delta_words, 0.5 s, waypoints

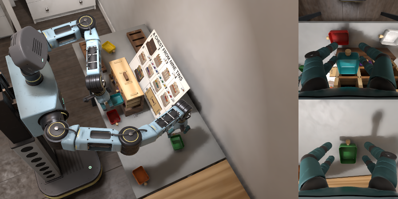R 246 1283 572, 2 100 -6, 96 0 30, 71, tips 19 -44 131, 19 43 131, -19 43 131, -19 -43 131. L -122 1224 692, 18 98 9, -42 0 91, 45, tips 19 31 131, 19 -30 131, -19 -34 131, -19 34 131. Base. Camera 1352, 7 86 51, 100 -8 0

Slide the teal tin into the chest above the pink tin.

R right 0 tipaway 0 open 1t500500500i500500500m500500500r500500500 L right 30 away 14 tipaway 0 open 1t500500500i500499500m500542484r500459485 B500500500
